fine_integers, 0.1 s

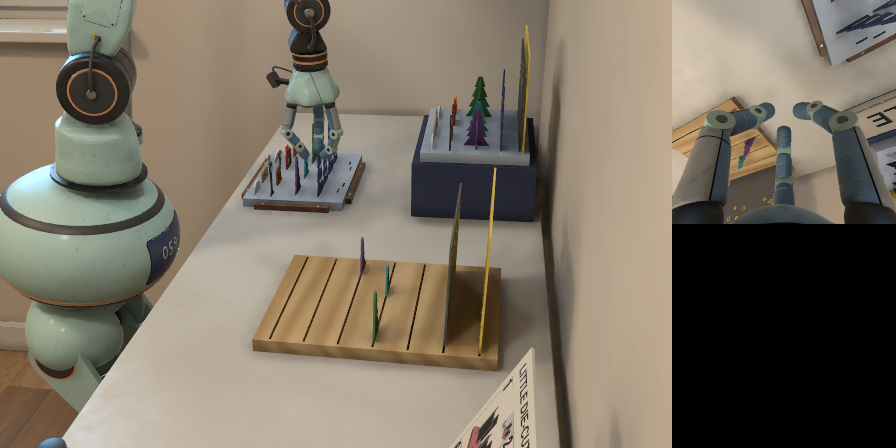R 326 92 166, 2 2 -100, 86 52 2, 24, tips 0 -20 146, 17 10 147, -17 10 147. Base. Camera 629 -1349 712, -17 89 -43, 98 17 -3
32614,9194,16612,15382,27285,368,2403,0,-2020,14632,1718,1015,14679,-1722,996,14661,0,0,0

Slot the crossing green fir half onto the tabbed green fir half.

34568,4277,16213,12996,28314,465,2438,0,-2040,14711,1733,1011,14675,-1734,981,14621,3,-13,1
